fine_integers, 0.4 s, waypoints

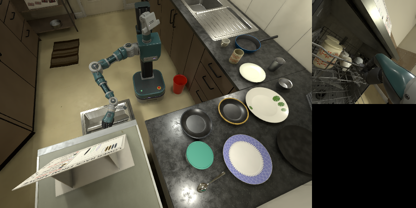R 715 -423 646, 61 -24 -75, 70 -27 66, 0, tips 14 46 122, 21 50 125, 5 48 124, -12 51 122, -28 53 110. Base. Camera 1141 -154 1729, -47 11 -88, 20 98 1
71537,-42252,64576,20603,14150,5306,0,1396,4581,12249,2099,4993,12543,531,4835,12424,-1238,5110,12185,-2806,5313,10962,0,0,0

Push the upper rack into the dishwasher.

80712,-40824,64671,20042,14013,5692,0,1995,7502,10588,1890,3099,11627,526,4044,12023,-1238,5105,12186,-2794,5353,10962,-2,-5,-2
